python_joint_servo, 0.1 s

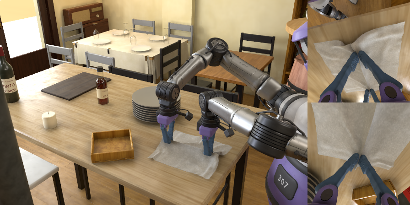R joints -52 136 49 97 116 -75 82, 503 -290 29, 0 0 -100, 66 75 0, 2. L joints 113 -18 -101 72 -63 80 -136, 376 -176 29, 0 0 -100, 66 75 0, 2. Torso joints 282. Camera 738 739 711, -16 -88 -44, -98 19 -3
right.servo_j([-0.905, 2.375, 0.847, 1.699, 2.018, -1.312, 1.428])
right.gripper.move(0.002)
left.servo_j([1.967, -0.319, -1.767, 1.258, -1.104, 1.402, -2.371])
left.gripper.move(0.002)
torso.move(0.282)

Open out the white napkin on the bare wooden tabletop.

right.servo_j([-0.862, 2.372, 0.856, 1.659, 2.054, -1.375, 1.395])
right.gripper.move(0.005)
left.servo_j([1.997, -0.338, -1.725, 1.184, -1.085, 1.463, -2.419])
left.gripper.move(0.005)
